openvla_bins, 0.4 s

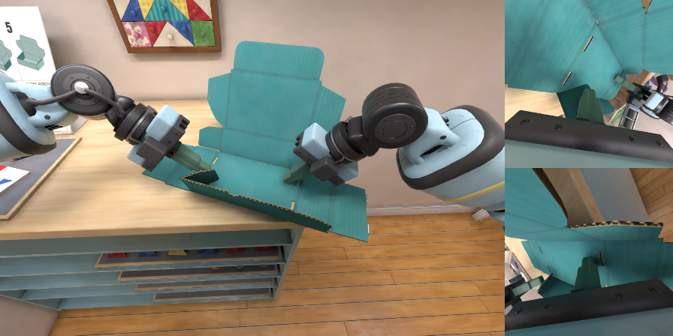R 81 21 424, -54 45 71, 79 56 24, 0. L -97 1 394, 71 53 47, 70 -57 -42, 0. Base. Head -3 46. Camera 1183, 0 -70 -72

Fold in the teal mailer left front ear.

128 128 128 128 128 128 0 122 126 132 127 127 127 0 128 128 128 128 128
